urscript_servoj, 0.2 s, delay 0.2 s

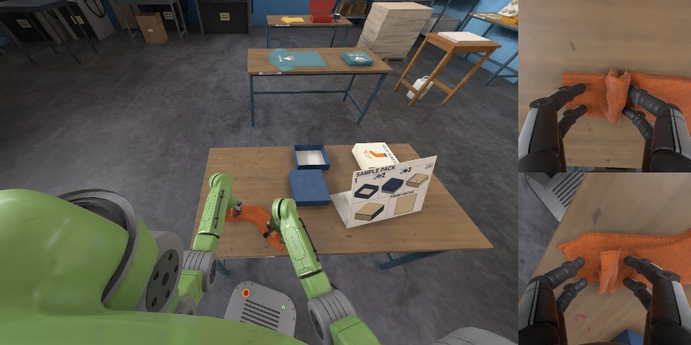R joints -35 -10 33 73 140 117 118, 391 18 22, 1 0 -100, 53 85 1, 56, tips 18 -36 147, 18 36 147, -18 36 146, -18 -36 146. L joints 13 -22 51 64 37 -112 134, 426 280 21, 0 0 -100, 36 -93 0, 55, tips 18 36 147, 18 -35 147, -18 -35 147, -18 36 147. Torso joints 819. Base. Camera 104 23 839, 58 18 -79, 30 -96 0
servoj([-0.6086, -0.1784, 0.5736, 1.2779, 2.4519, 2.0481, 2.0553]) # right
rq_move(142) # right
set_thumb([0.018, -0.036, 0.147]) # right
set_index([0.018, 0.036, 0.147]) # right
set_middle([-0.018, 0.036, 0.146]) # right
set_ring([-0.018, -0.036, 0.146]) # right
servoj([0.2325, -0.3882, 0.8814, 1.1127, 0.6413, -1.9604, 2.3449]) # left
rq_move(143) # left
set_thumb([0.018, 0.036, 0.147]) # left
set_index([0.018, -0.035, 0.147]) # left
set_middle([-0.018, -0.035, 0.147]) # left
set_ring([-0.018, 0.036, 0.147]) # left
set_torso([0.819])
set_base([0.000, 0.000, 0.0000])

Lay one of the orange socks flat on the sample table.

servoj([-0.6026, -0.1917, 0.5767, 1.2880, 2.4509, 2.0491, 2.0485]) # right
rq_move(141) # right
set_thumb([0.019, -0.036, 0.147]) # right
set_index([0.018, 0.036, 0.146]) # right
set_middle([-0.018, 0.036, 0.147]) # right
servoj([0.2454, -0.3893, 0.8813, 1.1145, 0.6402, -1.9610, 2.3323]) # left
rq_move(140) # left
set_thumb([0.018, 0.036, 0.146]) # left
set_index([0.018, -0.037, 0.146]) # left
set_middle([-0.018, -0.036, 0.147]) # left
set_base([0.000, 0.000, -0.0001])
